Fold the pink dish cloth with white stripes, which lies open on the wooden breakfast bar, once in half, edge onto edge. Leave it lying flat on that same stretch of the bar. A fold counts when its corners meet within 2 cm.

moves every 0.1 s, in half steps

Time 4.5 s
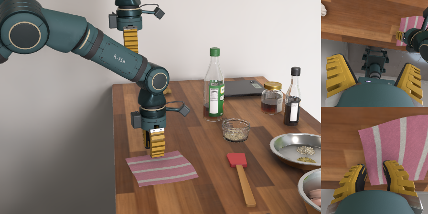C521 R491624505499600500531501405036e427534467 L476566541500600500513500401087e393509558

R502530499
R500520500
R500514500499500498492
R503506497
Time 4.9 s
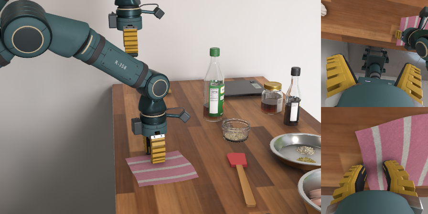C521 R492628505501600500531500405036e429536468 L475566541500600500513500401087e393509558

R502506493500500500490
R503506491
R503506491
R502506493501500502490
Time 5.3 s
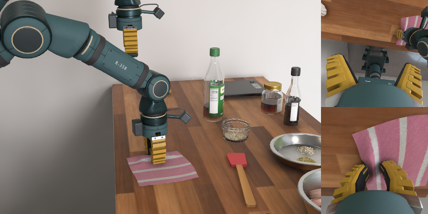C521 R492628503500600500531500405023e429536467 L475566541500600500513500401087e393509558

R503506491501500502490
R502506493500500500490
R501506491500500500490
R502506493500500500494
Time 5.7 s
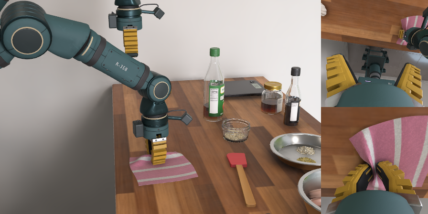C521 R493628501500600500531500405007e429536466 L476566541500600500513500401087e393509558

R503506491500500500494
hold
hold
hold
R499502498
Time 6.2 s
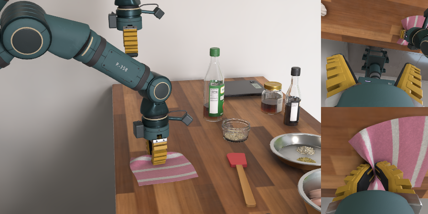C521 R493628501500600500531499405003e429536466 L475566541500600500513500401087e393509558

R499498498
R501492497503500501500
R501482496505500503500
R501472491514500504500
